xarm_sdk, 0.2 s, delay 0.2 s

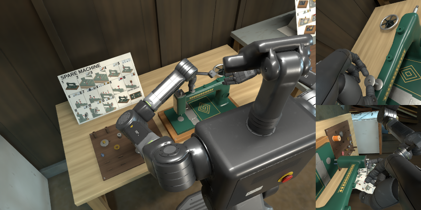R 400 -213 280, 66 32 -68, -27 94 19, 10, tips 15 29 124, 15 64 125, 6 43 75, -10 40 66, -22 39 59. L 472 -71 247, 2 -1 -100, -82 57 -3, 10, tips 16 -28 108, 18 -63 108, 6 -45 64, -10 -42 57, -22 -42 52. Base. Camera -245 318 1036, 64 -18 -75, -36 -93 -8
right.set_servo_cartesian([399.8, -213.1, 280.5, 164.8, 45.1, -175.0])
right.set_gripper_position(86)
right.move_thumb(14.8, 29.2, 124.4)
right.move_index(15.3, 64.5, 125.3)
right.move_middle(6.3, 43.4, 74.6)
right.move_ring(-9.8, 39.9, 65.8)
right.move_little(-21.7, 39.3, 59.3)
left.set_servo_cartesian([472.1, -71.4, 246.6, -178.4, 0.1, -124.6])
left.set_gripper_position(91)
left.move_thumb(16.2, -28.4, 107.6)
left.move_index(17.7, -62.9, 108.3)
left.move_middle(6.4, -44.6, 64.5)
left.move_ring(-10.1, -41.9, 57.0)
left.move_little(-22.0, -41.5, 51.9)
base.move(0.0, 0.0, 0.0)

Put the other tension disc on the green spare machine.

right.set_servo_cartesian([399.8, -213.2, 280.5, 164.9, 45.2, -174.9])
right.set_gripper_position(89)
right.move_thumb(14.7, 29.6, 124.4)
right.move_index(14.8, 65.2, 125.9)
right.move_middle(6.2, 43.3, 74.6)
right.move_ring(-9.8, 40.2, 65.1)
right.move_little(-21.6, 39.3, 59.4)
left.set_servo_cartesian([471.4, -71.4, 243.5, -178.4, 0.1, -124.6])
left.set_gripper_position(0)
left.move_thumb(16.2, -31.4, 104.6)
left.move_index(18.7, -57.2, 105.9)
left.move_middle(6.5, -44.7, 64.5)
left.move_ring(-10.4, -41.4, 57.7)
left.move_little(-21.6, -41.6, 51.7)
